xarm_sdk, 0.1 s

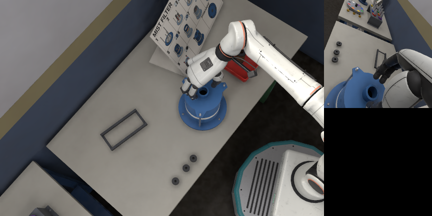R 572 -171 1084, 0 0 -100, 76 65 0, 60, tips 21 25 177, 33 107 178, 9 107 178, -14 58 92, -30 55 83. Camera 474 298 2308, 18 -27 -95, -95 -29 -9
arm.set_servo_cartesian([572.4, -170.9, 1084.3, 180.0, 0.0, 130.8])
arm.set_gripper_position(377)
arm.move_thumb(21.5, 25.5, 176.6)
arm.move_index(33.5, 107.4, 178.1)
arm.move_middle(8.8, 107.1, 177.9)
arm.move_ring(-14.4, 58.0, 92.4)
arm.move_little(-30.4, 54.7, 83.4)

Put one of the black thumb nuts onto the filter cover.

arm.set_servo_cartesian([570.2, -149.2, 1106.5, 180.1, 0.0, 130.8])
arm.move_thumb(21.6, 25.5, 176.7)
arm.move_index(33.4, 107.5, 178.1)
arm.move_middle(8.7, 107.2, 177.9)
arm.move_ring(-14.4, 57.1, 93.4)
arm.move_little(-30.1, 55.4, 84.8)
